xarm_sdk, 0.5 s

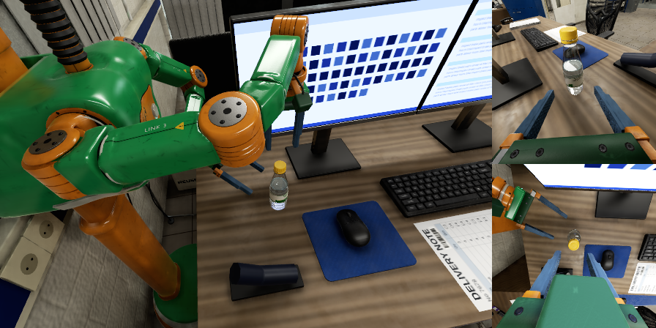R 402 -38 246, -1 1 -100, 100 -6 -1, 52. L 337 5 86, 73 -47 -50, -55 -84 0, 80. Camera 281 -431 599, 6 70 -71, 98 -16 -7
right.set_servo_cartesian([402.2, -38.3, 245.6, -179.3, -0.4, 86.8])
right.set_gripper_position(548)
left.set_servo_cartesian([337.4, 4.7, 85.9, -179.6, -59.9, -33.4])
left.set_gripper_position(850)

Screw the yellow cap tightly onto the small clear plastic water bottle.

finish()
